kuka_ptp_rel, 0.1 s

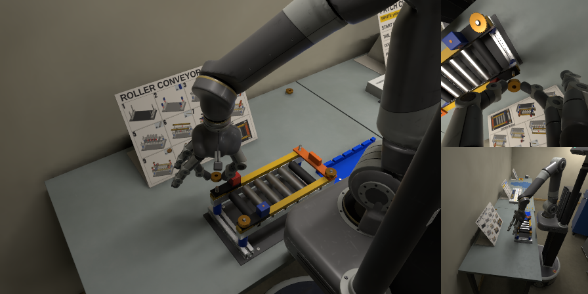R joints -23 1 16 134 -19 49 -27, 360 218 978, 9 -1 -100, 53 84 4, 24, tips 0 -26 175, 30 99 175, 0 22 177, -30 99 175. Torso joints 730. Base. Camera -180 523 1635, 64 -38 -67, -52 -85 -1

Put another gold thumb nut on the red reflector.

PTP_REL {A1 -0.16, A2 0.00, A3 0.14, A4 0.23, A5 0.01, A6 -0.24, A7 0.43}
GRIP(9.4)
